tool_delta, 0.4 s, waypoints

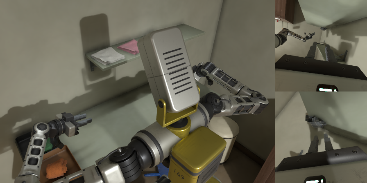R 338 759 1183, -19 65 74, -59 52 -61, 20. L -229 698 725, 66 31 68, -72 0 70, 30. Base. Camera 917, 0 60 80, 100 0 0

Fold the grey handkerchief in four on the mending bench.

R525504562515496446500
